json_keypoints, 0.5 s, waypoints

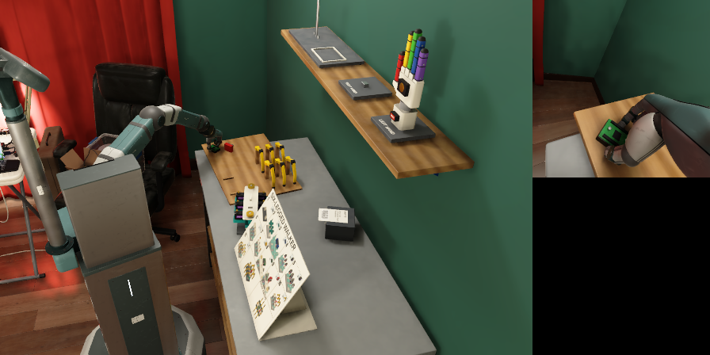R 489 -620 25, 15 6 -99, 36 -93 0, 22, tips 15 20 124, 15 72 126, 6 43 70. Base. Camera -1373 131 1258, 71 -40 -58, -49 -87 0
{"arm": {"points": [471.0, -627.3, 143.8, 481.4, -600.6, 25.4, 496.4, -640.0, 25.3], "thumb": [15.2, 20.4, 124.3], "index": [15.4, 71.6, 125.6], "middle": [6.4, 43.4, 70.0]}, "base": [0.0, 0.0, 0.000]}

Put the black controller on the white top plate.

{"arm": {"points": [471.1, -627.6, 185.3, 484.4, -608.4, 66.9, 493.6, -632.6, 66.8], "thumb": [15.1, 34.9, 121.3], "index": [16.3, 58.0, 122.6], "middle": [6.4, 43.5, 64.8]}}
